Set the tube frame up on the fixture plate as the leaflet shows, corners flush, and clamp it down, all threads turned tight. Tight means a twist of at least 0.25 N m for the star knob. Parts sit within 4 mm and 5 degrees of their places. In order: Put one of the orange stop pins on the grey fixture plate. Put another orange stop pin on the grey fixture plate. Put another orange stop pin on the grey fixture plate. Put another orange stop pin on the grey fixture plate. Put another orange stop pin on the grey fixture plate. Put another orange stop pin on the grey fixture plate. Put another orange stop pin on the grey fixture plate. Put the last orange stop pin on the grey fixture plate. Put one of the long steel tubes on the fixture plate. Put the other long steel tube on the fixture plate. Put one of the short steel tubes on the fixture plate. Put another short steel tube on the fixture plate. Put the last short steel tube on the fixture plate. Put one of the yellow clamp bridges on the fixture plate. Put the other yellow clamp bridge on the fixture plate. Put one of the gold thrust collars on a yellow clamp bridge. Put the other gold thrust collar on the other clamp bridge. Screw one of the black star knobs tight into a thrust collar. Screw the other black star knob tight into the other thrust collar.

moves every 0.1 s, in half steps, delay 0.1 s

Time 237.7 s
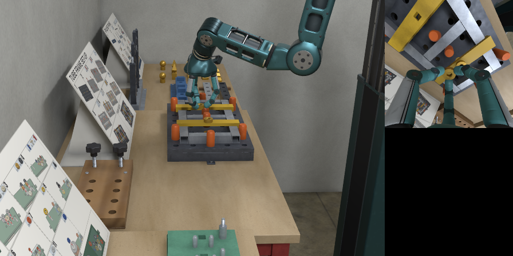C522 R507624619500600499538500407022t500481652i517510652m484510652e575578582

R511500579503498499500
R510506572
R509512574
R509526565500502500500
R506534547
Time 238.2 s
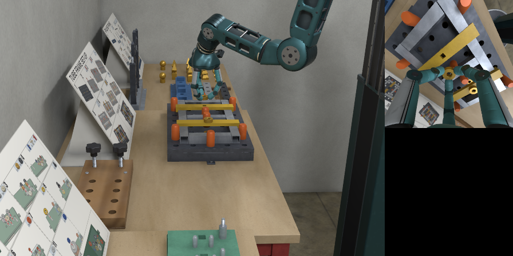C522 R511625641501600500540500408022t500481652i517510652m484510652e571577588

R503528523
R501510507
hold
Ri489493495m511492494
Ri489493495m511492494
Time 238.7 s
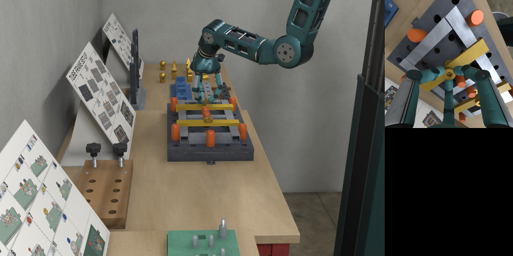C522 R511630648500600500539500408022t500481652i517510652m484510652e570576591

Ri490493495m511492494
R498506499m511492494
R499518497501500503500m511492494
R500520496m511492494
R500512496m510492494
